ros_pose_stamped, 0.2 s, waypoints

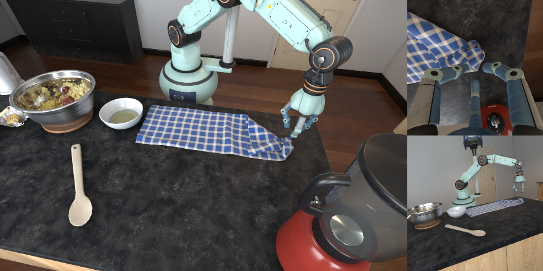R 414 474 111, 0 0 -100, 67 74 1, 34, tips 0 -25 147, 21 12 147, -21 12 147. Camera 944 243 570, -69 -9 -72, -17 99 3
pose: {position: {x: 0.4140, y: 0.4737, z: 0.1109}, orientation: {x: 0.359, y: 0.933, z: 0.002, w: 0.001}}
gripper: {position: 0.0335}
thumb: {thumb_x: 0.0000, thumb_y: -0.0251, thumb_z: 0.1467}
index: {index_x: 0.0215, index_y: 0.0122, index_z: 0.1468}
middle: {middle_x: -0.0211, middle_y: 0.0123, middle_z: 0.1468}

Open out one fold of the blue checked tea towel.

pose: {position: {x: 0.4174, y: 0.4595, z: 0.1099}, orientation: {x: 0.345, y: 0.939, z: 0.002, w: 0.001}}
gripper: {position: 0.0341}
thumb: {thumb_x: 0.0000, thumb_y: -0.0253, thumb_z: 0.1467}
index: {index_x: 0.0218, index_y: 0.0123, index_z: 0.1469}
middle: {middle_x: -0.0214, middle_y: 0.0126, middle_z: 0.1469}
